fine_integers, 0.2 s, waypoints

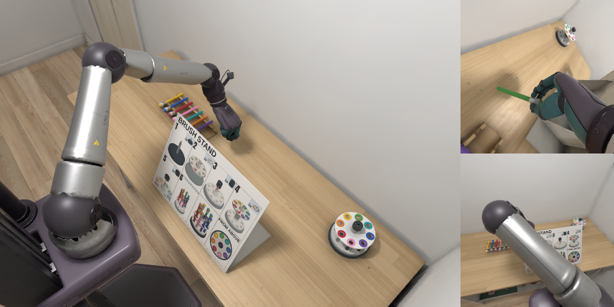R 602 134 952, -14 12 -98, 25 -96 -15, 11, tips 15 33 124, 23 58 125, 6 59 125, -10 41 57, -22 41 51. Base. Camera 114 -480 1836, 39 48 -79, 78 -63 0
60189,13421,95169,-29696,-3968,1917,1064,1513,3286,12397,2335,5826,12510,613,5874,12488,-1014,4140,5658,-2161,4093,5115,0,0,0

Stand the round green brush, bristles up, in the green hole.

63139,5454,96997,-27017,-8106,4689,0,1716,4887,11830,2237,4975,12214,565,5038,12113,-1014,4340,5558,-2161,4193,5115,-5,6,0
